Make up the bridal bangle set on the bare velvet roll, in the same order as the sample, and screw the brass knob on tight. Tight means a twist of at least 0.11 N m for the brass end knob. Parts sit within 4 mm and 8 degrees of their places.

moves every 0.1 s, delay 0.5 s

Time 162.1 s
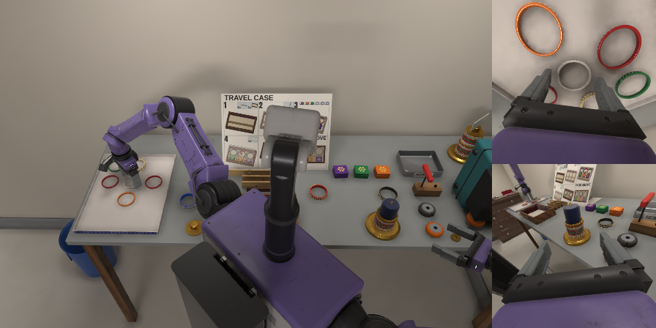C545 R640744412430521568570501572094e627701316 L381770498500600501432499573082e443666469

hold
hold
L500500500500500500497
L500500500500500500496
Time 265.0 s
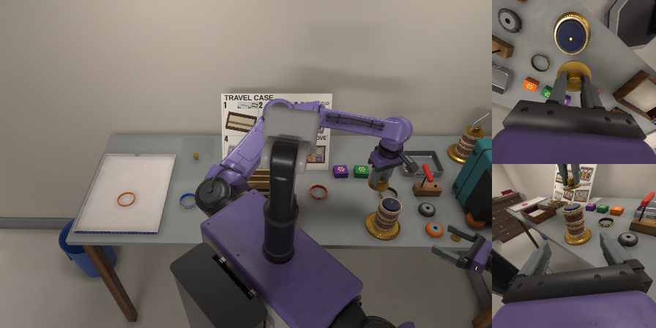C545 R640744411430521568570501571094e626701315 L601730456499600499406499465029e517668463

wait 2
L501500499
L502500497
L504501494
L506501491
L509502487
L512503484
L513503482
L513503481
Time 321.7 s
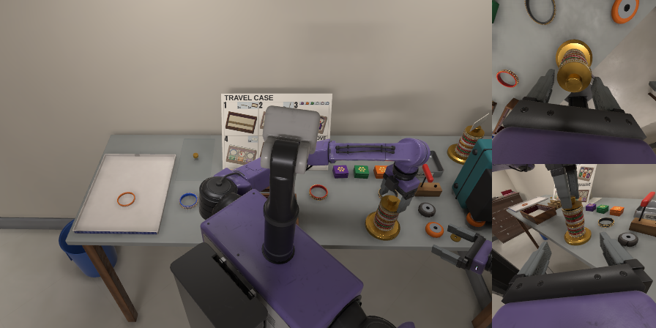C545 R640744411430521568570501571094e626701315 L610739443500600500543499410094e529699457

L481458503e489479511
L470467506e480482520
L463476507
L461483506
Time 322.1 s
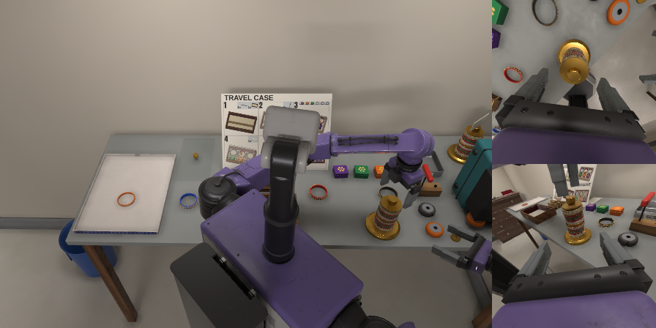C545 R640744411430520568570501571094e626701315 L610729443500600500543499410094e530694456

L464486505
L473491504
L482495503
L490498502
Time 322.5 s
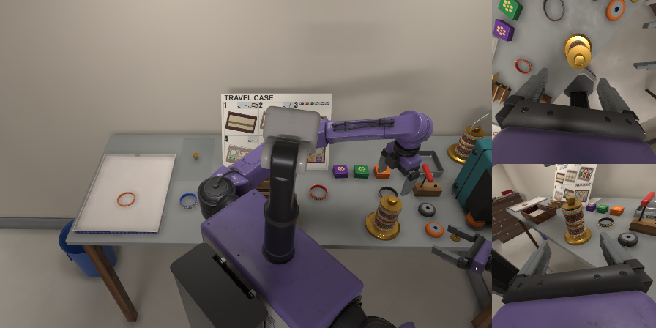C545 R640744411430520568570501571094e626702315 L601715444501600500543499410094e524685462

hold
hold
hold
hold
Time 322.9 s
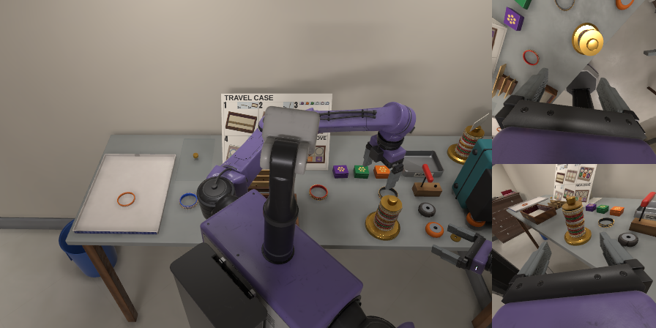C545 R639744411430521568570501571094e626702315 L592711445501600500543499410094e516682467

hold
hold
hold
hold
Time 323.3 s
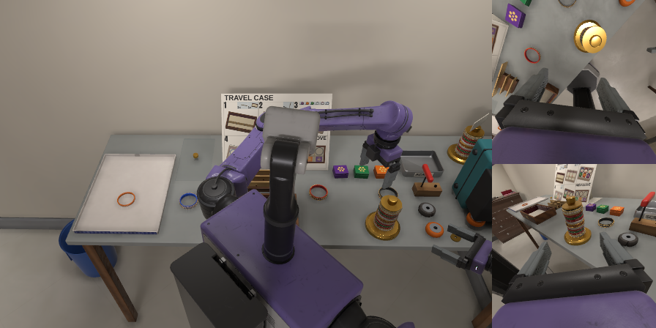C545 R640744411430521568570501571094e626702314 L590711446500600500543499410094e514682469

hold
hold
hold
hold
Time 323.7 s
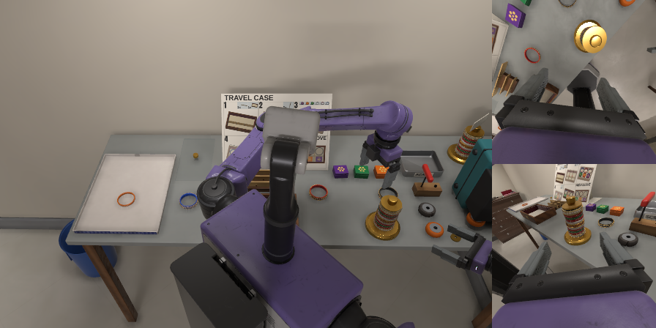C545 R640744411430521568570501571094e626702314 L590711446500600500543499410094e514682469

hold
hold
hold
hold
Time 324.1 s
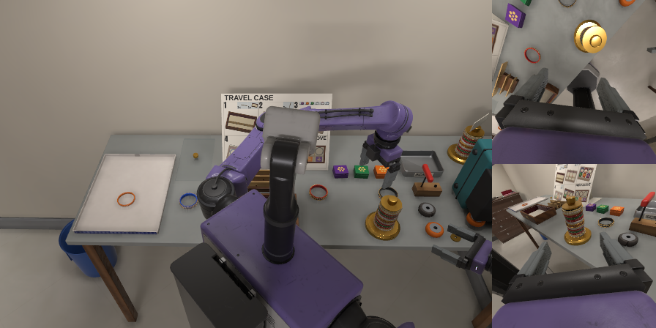C545 R640744411430521568570501571094e626702314 L590711446500600500543499410094e514682469

done
